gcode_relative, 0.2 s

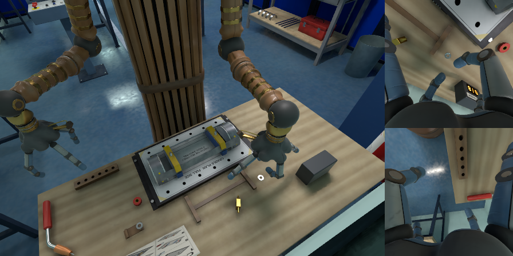R 300 -521 150, 0 0 -100, 76 -64 0, 149, tips 0 -84 179, 144 0 159, 0 85 179, -146 0 158. L 526 256 95, -1 0 -100, -99 -14 1, 35, tips 0 29 163, 146 0 158, 0 -26 162, -145 0 158. Base. Camera 885 -69 813, -65 11 -75, 23 97 -6

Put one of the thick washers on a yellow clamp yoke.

T1 G91 G1 X0.0 Y0.0 Z0.0 A0.0 B0.0 C0.0 S149.7
T2 G91 G1 X2.2 Y1.7 Z-16.1 A-0.2 B0.0 C5.3 S33.7
